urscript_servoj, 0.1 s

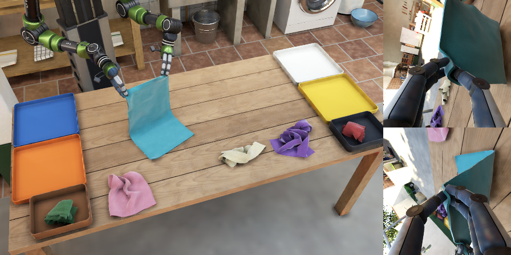R joints -28 -25 117 -75 -30 -95, 484 -104 293, 71 10 -70, -70 13 -70, 0, tips 0 -7 147, 12 5 148, -12 5 148. L joints 8 -15 117 30 -92 -35, 478 119 292, 68 -63 -38, -48 0 -88, 0, tips 0 8 147, 12 -4 148, -12 -6 148. Torso joints 837. Base. Camera 1622 -606 1393, -53 41 -74, 62 79 0
servoj([-0.4908, -0.4310, 2.0466, -1.3134, -0.5175, -1.6550]) # right
rq_move(255) # right
set_thumb([0.000, -0.007, 0.147]) # right
set_index([0.012, 0.005, 0.148]) # right
set_middle([-0.012, 0.005, 0.148]) # right
servoj([0.1352, -0.2615, 2.0340, 0.5288, -1.6002, -0.6156]) # left
rq_move(255) # left
set_thumb([0.000, 0.008, 0.147]) # left
set_index([0.012, -0.004, 0.148]) # left
set_middle([-0.012, -0.006, 0.148]) # left
set_torso([0.837])
set_base([0.000, 0.000, 0.0000])

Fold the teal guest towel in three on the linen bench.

servoj([-0.3979, -0.2997, 1.9871, -0.9478, -0.4929, -2.0307]) # right
set_thumb([0.000, 0.006, 0.141]) # right
set_index([0.012, -0.003, 0.144]) # right
set_middle([-0.012, -0.004, 0.144]) # right
servoj([0.1081, -0.1248, 1.9320, 0.5014, -1.6868, -0.5225]) # left
set_thumb([0.000, -0.003, 0.141]) # left
set_index([0.012, 0.005, 0.144]) # left
set_middle([-0.012, 0.003, 0.144]) # left
